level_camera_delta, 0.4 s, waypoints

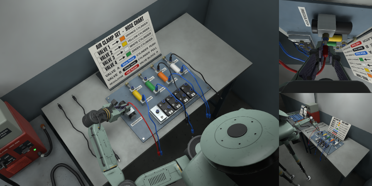R -137 1270 628, 57 62 53, -69 1 72, 14. Base. Camera 2236, -4 87 49, 100 5 0

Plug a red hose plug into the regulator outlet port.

R500510501501500500487 B500500500
